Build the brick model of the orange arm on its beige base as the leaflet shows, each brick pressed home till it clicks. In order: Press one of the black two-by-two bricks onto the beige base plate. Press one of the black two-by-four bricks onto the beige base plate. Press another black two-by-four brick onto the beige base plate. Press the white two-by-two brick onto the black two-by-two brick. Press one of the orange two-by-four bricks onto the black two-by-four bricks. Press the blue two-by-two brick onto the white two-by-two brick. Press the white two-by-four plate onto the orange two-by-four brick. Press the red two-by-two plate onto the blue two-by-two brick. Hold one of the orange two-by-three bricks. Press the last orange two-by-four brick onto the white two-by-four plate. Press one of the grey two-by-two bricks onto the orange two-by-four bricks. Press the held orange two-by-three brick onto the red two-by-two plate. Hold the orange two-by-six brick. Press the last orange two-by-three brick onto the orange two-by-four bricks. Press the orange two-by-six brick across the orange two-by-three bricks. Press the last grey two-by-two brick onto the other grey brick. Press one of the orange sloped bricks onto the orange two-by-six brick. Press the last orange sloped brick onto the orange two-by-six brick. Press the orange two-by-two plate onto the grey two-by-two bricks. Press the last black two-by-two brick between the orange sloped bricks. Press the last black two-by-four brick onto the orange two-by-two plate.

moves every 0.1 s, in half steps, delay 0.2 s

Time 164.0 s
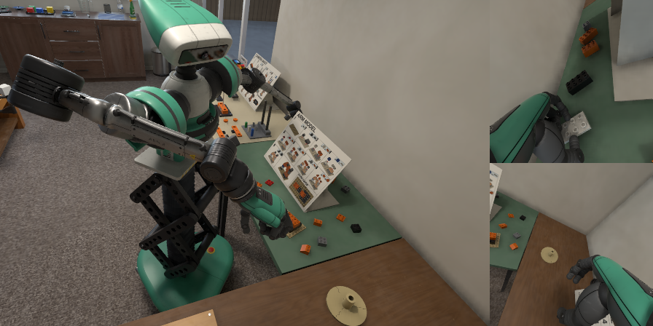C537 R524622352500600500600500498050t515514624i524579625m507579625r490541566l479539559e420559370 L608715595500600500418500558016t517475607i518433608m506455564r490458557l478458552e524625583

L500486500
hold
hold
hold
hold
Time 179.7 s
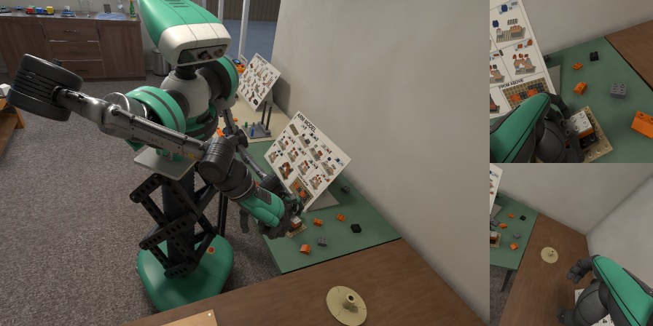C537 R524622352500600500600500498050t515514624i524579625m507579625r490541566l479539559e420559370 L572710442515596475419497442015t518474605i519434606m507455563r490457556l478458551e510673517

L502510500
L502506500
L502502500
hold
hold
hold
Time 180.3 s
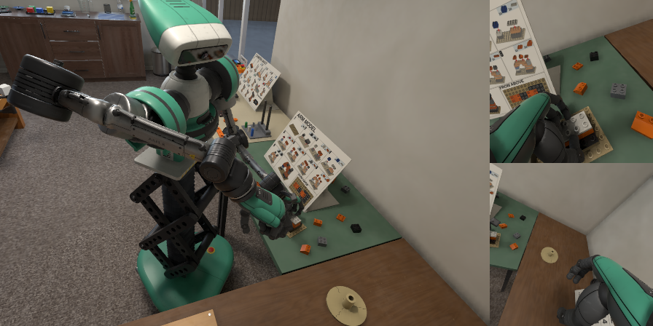C537 R524622352500600500600500498050t515514624i524579625m507579625r490541566l479539559e420559370 L572710442514596476419497442015t518474607i519434607m507455563r490457556l478458551e510673516

L500500500
hold
hold
hold
L500500500
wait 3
Lt501490496i501511496
Lt500497499i500503499
Lt500501500i500499500
Lt499502500
Lt499503500i500499500
Lt499503500i500498500
Lt499506500i499494500m500501502r500501502l500500501
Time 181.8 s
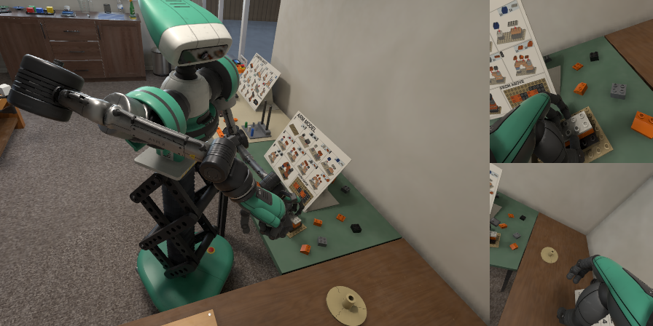C537 R524622352500600500600500498050t515514624i524579625m507579625r490541566l479539559e420559370 L572710442514596476419497442019t517477607i519431607m507455563r490457556l478458551e510673516

Lt498507500i498491500m500501506l501502503
Lt499505500i498493500m500501508r500502506l501502505
Li498497500m500501507r500501504l500501503
Lm500500505l500500502
Lr500500502l500500502
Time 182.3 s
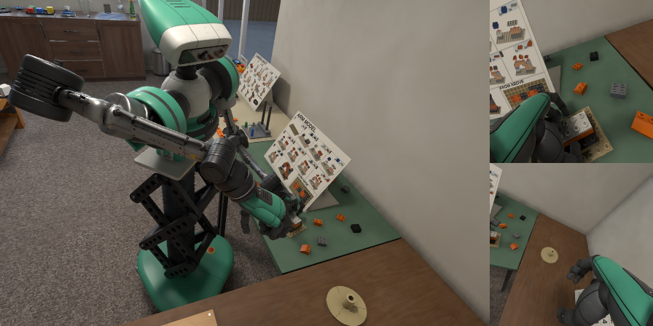C537 R524622352500600500600500498050t515514624i524579625m507579625r490541566l479539559e420559370 L572710442514596476419497442029t516484607i516423607m507457572r490459562l478460556e510673516

Lm499499503
Lm499499503r500500502
Lr500500502l500500502
L500500500r500500502
L500498502m500499502r500500502
L500492502l501500501
L500482502
L502474500m500501500
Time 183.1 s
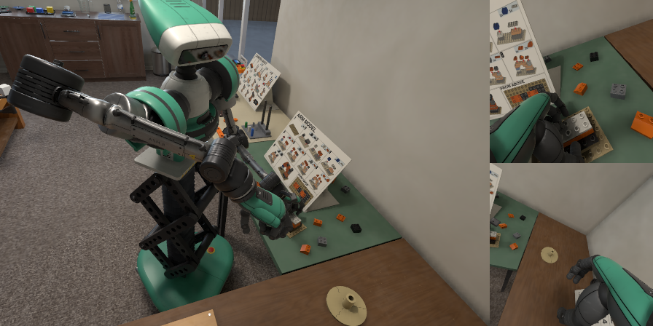C537 R524622352500600500600500498050t515514624i524579625m507579625r490541566l479539559e420559370 L572709442514596476419497442030t516484607i516423607m506456575r490459566l478460559e510673516

L502472498506500499500m500501499
L499470496514500497500
L499470494522498495500
L501472494525496495500
L501478494522496495500
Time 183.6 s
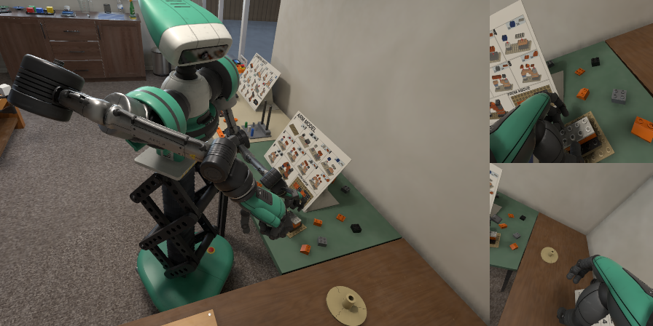C537 R524622352500600500600500498050t515514624i524579625m507579625r490541566l479539559e420559370 L572702442516597482419503442030t516484607i516423607m506457575r490459566l479461560e513671512

L501484496516498497500
L499492496
L500496500504500499500
hold
L500500500
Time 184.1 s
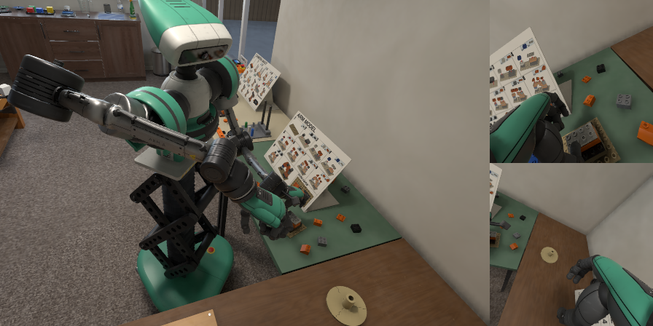C537 R524622352500600500600500498050t515514624i524579625m507579625r490541566l479539559e420559370 L572698441519598497420514441030t516484607i516423607m506457575r490459566l479461560e515669507

Lt501499500i500499501
Lt516491504i500489505m500500507r500500501
Lt540473501i502471509m499486534r499499520l500503506
Lt550453489i506450498m498441550r496470550l496491531
Lt536440473i507449484m499398521r491417543l487456543
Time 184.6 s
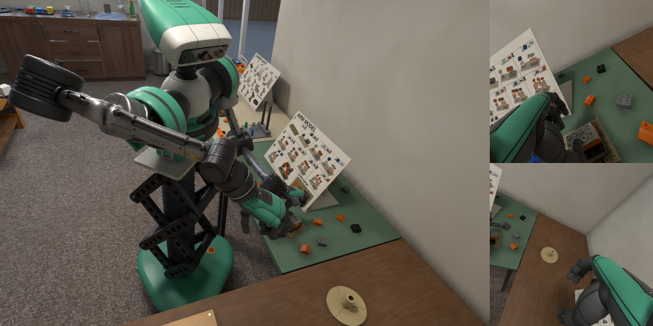C537 R524622352500600500600500498050t515514624i524579625m507579625r490541566l479539559e420559370 L572698441519598498420514441027t546468611i517401616m505451600r489461580l479463564e515669507

Lt504440467i508468483m500412494r493400507l480422521
Lt487458474i506487490r497434485l484429494
Lt489481488i503497497r501478486l491464485
Lt493498502i497511511m500508506r501500500l498491493
Lt495515511i491541527m499546518r501525513l501510507
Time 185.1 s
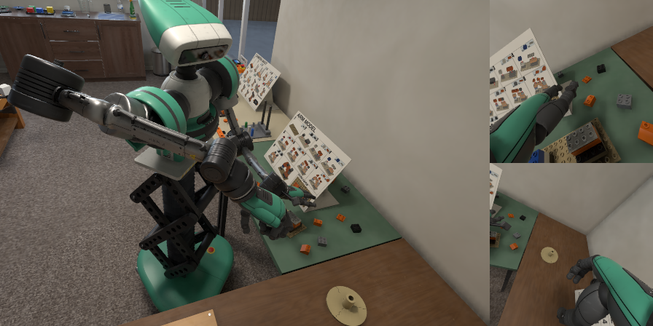C537 R524622352500600500600500498050t515514624i524579625m507579625r490541566l479539559e420559370 L572698441519598498420514441029t561399575i526358599m504352608r483361604l458381590e515669507

Lt486530513i492573527m500589499r504575508l509546514
Lt475541506i495576513m502587460r507591471l517574491
Lt470540495i499548501r506563451l516562465
Lt477528495i502527495m502514471r503522461l517528461
Lt489512495i501510497
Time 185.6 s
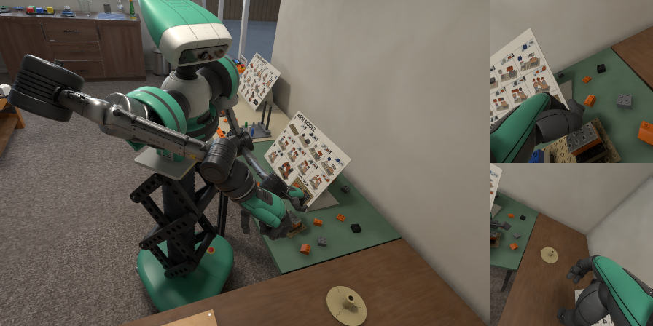C537 R524622352500600500600500498050t515514624i524579625m507579625r490541566l479539559e420559370 L572698441519598498420514441000t530446585i516445627m506455582r490459577l476459575e515669507

Lt496503497m500501494r500501494l501501492
Lt499501498m500500496r500500495l501500495
L498504500t499501498i500499500l500500497
L497506503i500499501
L497508503t499500498
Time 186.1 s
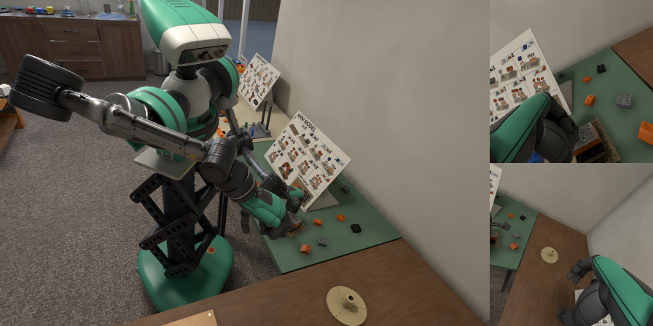C537 R524622352500600500600500498050t515514624i524579625m507579625r490541566l479539559e420559370 L572698441519598498420514441000t523457582i518453624m506456575r490460566l478462560e515669507

L496508501i500499500
L496508501t498500499
L496506501i500501500
L498508500i499500500
L498508500i500501500
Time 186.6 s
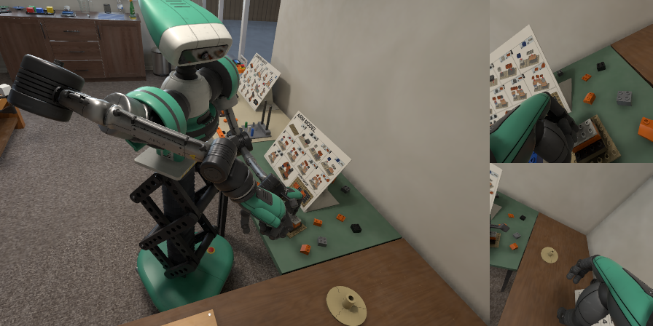C537 R524622352500600500600500498050t515514624i524579625m507579625r490541566l479539559e420559370 L571700441519598498420514441000t521456580i517452625m506456575r490460566l478462560e514669507

L500506500i500501500
L500504502
L500504502i500499500
L500504500
L500504500
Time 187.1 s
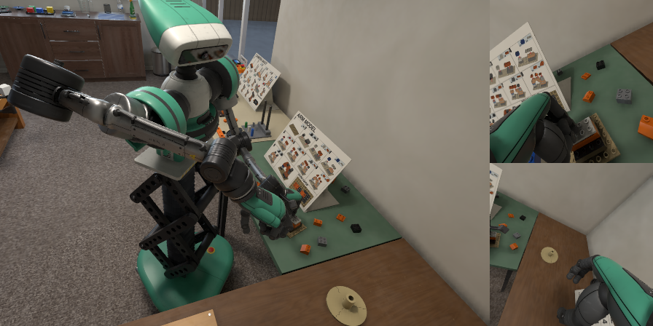C537 R524622352500600500600500498050t515514624i524579625m507579625r490541566l479539559e420559370 L571702442519598498420514441000t521456580i518455624m506456575r490460566l478462560e514670508

L500504500i500498501
L500504500i500498501
L500504500
L500504500i499498501
L500504500
